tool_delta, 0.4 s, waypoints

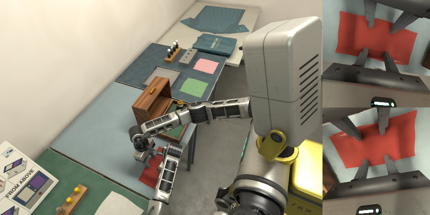R -111 891 467, 20 97 -10, -47 0 -88, 46. L -46 892 432, -25 96 14, 47 0 88, 46. Base. Camera 910, -5 73 68, 100 6 0

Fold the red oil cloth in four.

R500501508500500500500 L500501505500500500500
